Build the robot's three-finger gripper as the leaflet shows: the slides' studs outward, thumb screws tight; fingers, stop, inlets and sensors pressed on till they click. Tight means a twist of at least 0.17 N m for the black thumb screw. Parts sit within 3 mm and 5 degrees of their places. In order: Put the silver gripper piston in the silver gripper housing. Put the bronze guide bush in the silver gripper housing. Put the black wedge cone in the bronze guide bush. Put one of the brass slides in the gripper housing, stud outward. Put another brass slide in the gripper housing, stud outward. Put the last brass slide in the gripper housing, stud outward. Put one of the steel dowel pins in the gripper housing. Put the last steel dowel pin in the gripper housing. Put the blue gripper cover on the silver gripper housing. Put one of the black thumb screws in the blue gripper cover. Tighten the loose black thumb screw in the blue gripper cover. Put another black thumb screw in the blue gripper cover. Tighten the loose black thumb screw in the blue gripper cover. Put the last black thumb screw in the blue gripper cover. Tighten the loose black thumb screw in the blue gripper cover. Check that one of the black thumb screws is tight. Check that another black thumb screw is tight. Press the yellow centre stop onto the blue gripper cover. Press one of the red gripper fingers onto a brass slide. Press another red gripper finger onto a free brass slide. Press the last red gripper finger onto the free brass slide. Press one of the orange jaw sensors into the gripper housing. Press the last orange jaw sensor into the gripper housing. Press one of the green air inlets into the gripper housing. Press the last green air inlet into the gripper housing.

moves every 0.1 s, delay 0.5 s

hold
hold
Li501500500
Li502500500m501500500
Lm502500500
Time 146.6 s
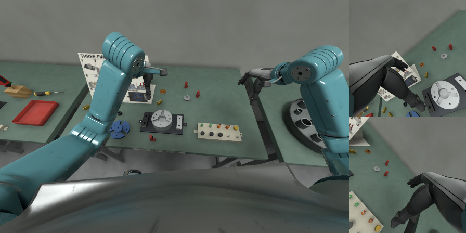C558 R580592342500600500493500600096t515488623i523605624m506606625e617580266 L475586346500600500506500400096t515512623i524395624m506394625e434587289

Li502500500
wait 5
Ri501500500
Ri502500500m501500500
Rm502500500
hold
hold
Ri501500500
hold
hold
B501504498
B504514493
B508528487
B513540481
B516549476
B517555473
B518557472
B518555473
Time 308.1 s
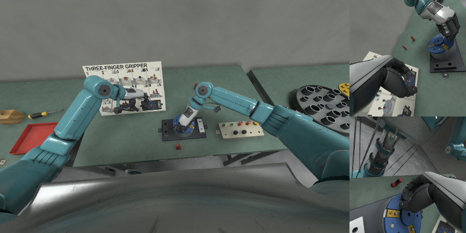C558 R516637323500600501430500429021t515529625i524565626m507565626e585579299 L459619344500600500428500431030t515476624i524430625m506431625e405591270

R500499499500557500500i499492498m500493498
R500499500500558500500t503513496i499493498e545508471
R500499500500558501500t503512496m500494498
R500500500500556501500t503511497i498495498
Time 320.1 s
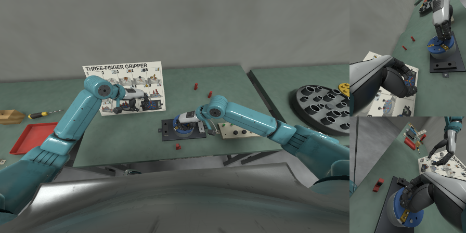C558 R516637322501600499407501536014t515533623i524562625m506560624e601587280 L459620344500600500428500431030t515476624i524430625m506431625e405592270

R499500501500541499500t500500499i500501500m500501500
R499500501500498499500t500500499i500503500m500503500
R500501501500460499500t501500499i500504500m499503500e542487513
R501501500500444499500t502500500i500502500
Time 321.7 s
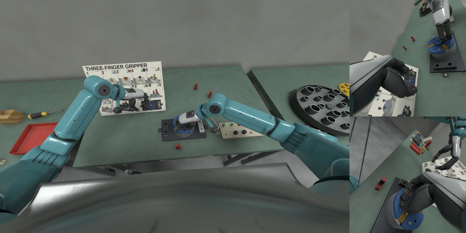C558 R516637322501600500400501504021t515529623i523565625m505564624e599584286 L459619344500600500428500431030t515476624i524430625m506431625e405592270

R500498500499459499500t501508497i499496498m500497498
R500499500500502499500t501509497
R500499500500540499500
R501499500500556500500t500509497i499495498m500496498
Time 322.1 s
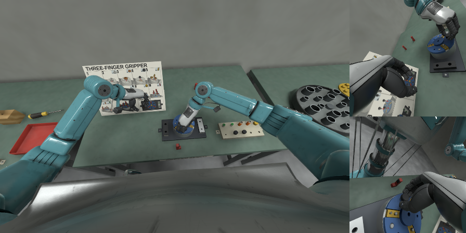C558 R516637323500600500430500428020t515529624i523565626m506564626e585579299 L459619344500600500428500431030t515476624i524430625m506431625e405591270

R500499500500558500500t501512496i499493498m500494497
R500499500500558500500t501515495i499492498m500492497e546507471
R500499500500557500500
R500499500500556501500t502516495i499492498
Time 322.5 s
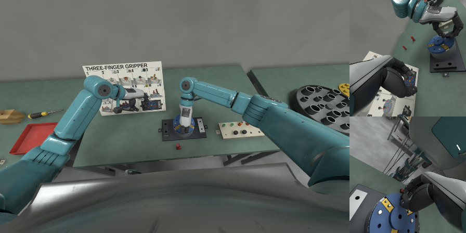C558 R516637322501600500471500404016t516532624i523563625m506562625e573577305 L459619344500600500428500431030t515476624i524430625m506431625e405591270

R500499500500555501500
R499499500500555501500t502515495
R499499500500555500500e498527466
R499499500500556500500t502513496i499493498m499494498
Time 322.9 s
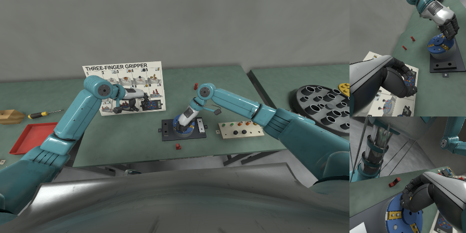C558 R516637322502600499410501456015t515533623i523563625m506562624e592581294 L459619344500600500428500431030t515476624i524430625m506431625e405592270

R499499501501558500500t502512496i499494498
R499499501501559499500m500495498
R500499501500553499500t502512496i499495498m500496498
R500499501500533500500t502512497m500497499
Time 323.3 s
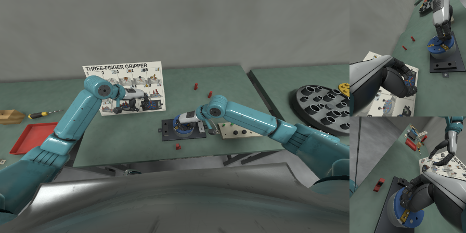C558 R516637322500600499406501534014t515533624i524562625m506562624e601586282 L459620344500600500428500431030t515476624i524430625m506431625e405592270

Ri499496499
R500499501500502499500
hold
R499500502500500499500t502510497m500497499
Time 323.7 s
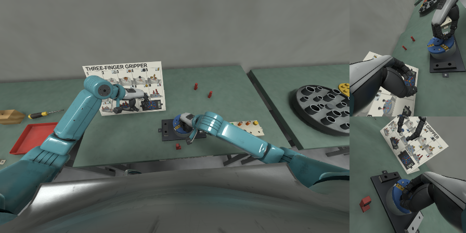C558 R516637322499600499461501592014t515532624i524562625m506561624e590600268 L459619344500600500428500431030t515476624i524430625m506431625e405592271

R500500502500502499500t501505498i500498499m500499499
R500501501500504499500t500501500i500501500m500501500
R500502501t500499500i500502500
R499502501499498499500t500499500i500503500m500502500
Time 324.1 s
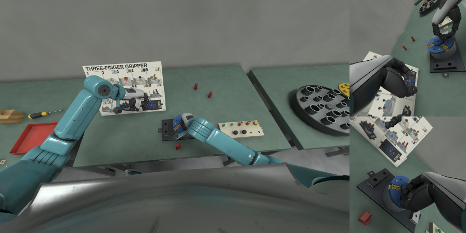C558 R516636322499600499489500599015t515532624i524562625m506561625e582605264 L459619344500600500428500431030t515476624i524430625m506431625e405592271

R500502501499510500500t500499499i500503500m500503500
R500501500500533500500t500498499i500503500m500504500e464510494
R499501499500522499500
R498500500500483499500t501500500
